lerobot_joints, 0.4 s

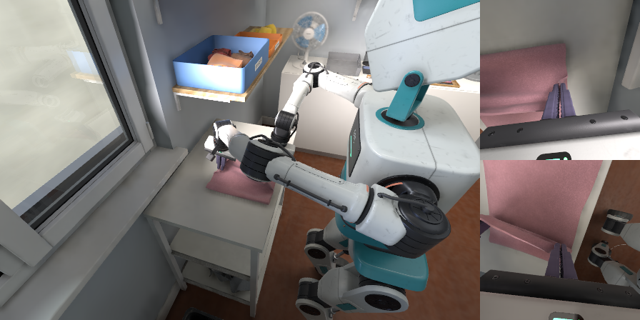R joints 91 40 -102 123 -104 70 170, 391 -94 848, 15 16 -98, -98 -8 -16, 3. L joints 97 -9 -122 50 -64 51 143, 601 -98 845, 22 -24 -94, 98 3 22, 5. Torso joints 331. Base. Camera 254 578 1545, 27 -70 -66, -94 -34 -2
{"right_j1.pos": 90.9, "right_j2.pos": 40.1, "right_j3.pos": -102.3, "right_j4.pos": 123.1, "right_j5.pos": -103.7, "right_j6.pos": 69.8, "right_j7.pos": 170.2, "right_grip.pos": 3, "left_j1.pos": 96.8, "left_j2.pos": -8.5, "left_j3.pos": -121.5, "left_j4.pos": 49.9, "left_j5.pos": -64.2, "left_j6.pos": 51.4, "left_j7.pos": 142.7, "left_grip.pos": 4, "t1.pos": 331.1, "forward.pos": 0.0, "left.pos": 0.0, "turn_left.pos": 0.0}

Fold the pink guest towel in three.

{"right_j1.pos": 92.8, "right_j2.pos": 37.5, "right_j3.pos": -100.6, "right_j4.pos": 122.6, "right_j5.pos": -100.9, "right_j6.pos": 71.7, "right_j7.pos": 167.7, "right_grip.pos": 1, "left_j1.pos": 99.1, "left_j2.pos": -5.8, "left_j3.pos": -121.6, "left_j4.pos": 54.1, "left_j5.pos": -64.5, "left_j6.pos": 50.9, "left_j7.pos": 143.9, "left_grip.pos": 3, "t1.pos": 331.1, "forward.pos": 0.0, "left.pos": 0.0, "turn_left.pos": 0.0}
